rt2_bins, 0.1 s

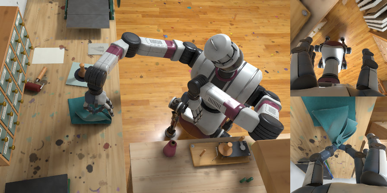R 779 -367 154, 12 2 -99, -74 67 -7, 0, tips 0 -11 144, 23 78 145, 0 6 144, -23 78 145. L 458 -50 106, 0 0 -100, 0 -100 0, 126, tips 0 76 145, 23 -74 147, 0 -74 147, -23 -74 147. Camera 1161 106 1189, -48 -28 -83, -62 78 10

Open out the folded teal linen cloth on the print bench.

0 137 141 125 126 130 139 255 128 128 128 128 128 128 128 128 128 128 128 128 128 128 128 128 128 128 0 128 128 128 128 128 128 128 128 128 128 128 128
